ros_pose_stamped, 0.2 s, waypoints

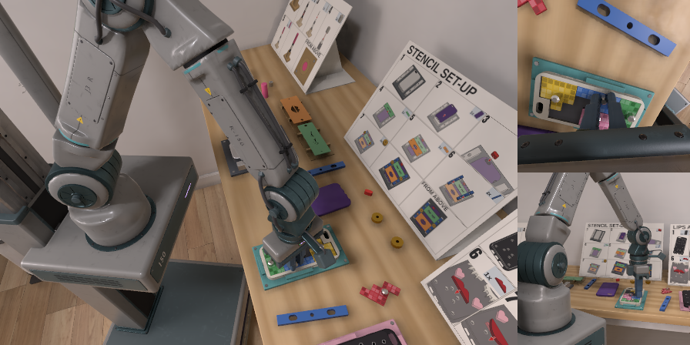R 467 -52 35, 0 0 -100, -70 -72 0, 11. Camera 504 -362 644, -18 66 -73, 98 14 -11
pose: {position: {x: 0.4671, y: -0.0524, z: 0.0346}, orientation: {x: 0.926, y: -0.377, z: 0.002, w: 0.001}}
gripper: {position: 0.0109}

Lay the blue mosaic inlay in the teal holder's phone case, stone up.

pose: {position: {x: 0.4670, y: -0.0543, z: 0.0326}, orientation: {x: 0.926, y: -0.377, z: 0.004, w: 0.005}}
gripper: {position: 0.0249}
